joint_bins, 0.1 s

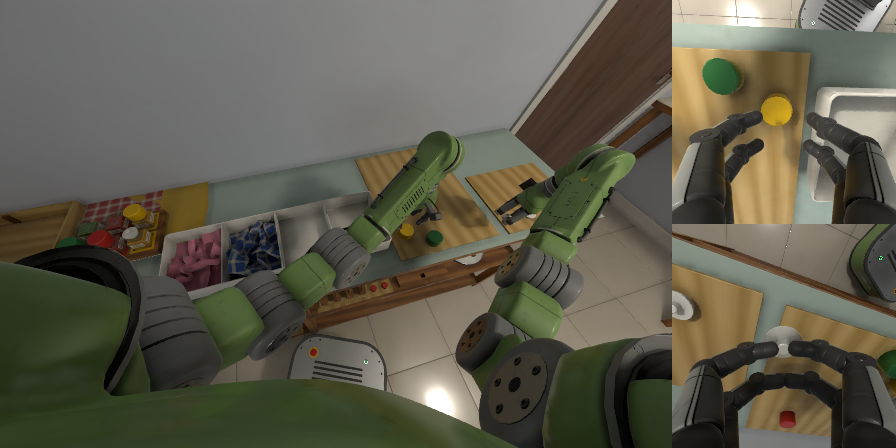R joints 33 28 47 34 144 133 -31, 589 -458 77, 16 15 -98, -68 73 0, 8, tips 18 -12 130, 18 12 130, -18 6 127, -18 -6 128. L joints -39 36 30 51 111 158 84, 514 -150 90, -1 2 -100, -41 91 2, 48, tips 18 32 146, 18 -32 147, -18 -32 146, -18 32 147. Torso joints 671. Base. Head 9 57. Camera 103 7 664, 53 8 -84, 15 -99 0

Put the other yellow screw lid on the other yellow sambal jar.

128 128 128 128 128 128 128 0 128 128 128 128 128 128 128 128 128 128 128 128 127 131 119 131 135 120 136 96 128 128 128 128 128 128 128 128 128 128 128 128 128 128 128 128 128 128
